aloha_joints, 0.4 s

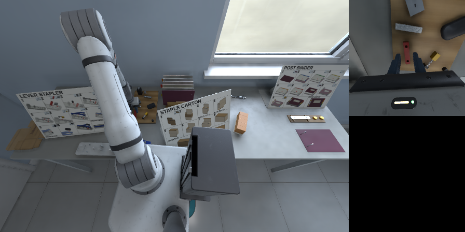R joints 64 43 121 -1 17 13, 250 -398 48, 0 0 -100, -97 -24 0, 30. Torso joints 556. Base. Head -85 58. Camera -70 81 793, 5 -53 -85, -100 -9 0
[1.123, 0.743, 2.108, -0.013, 0.289, 0.220, 0.27, 0.556, 0.000, 0.000, 0.000, -1.483, 1.011]

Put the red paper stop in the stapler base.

[1.124, 0.793, 2.103, -0.005, 0.242, 0.210, 0.25, 0.556, 0.000, 0.000, 0.000, -1.482, 1.011]
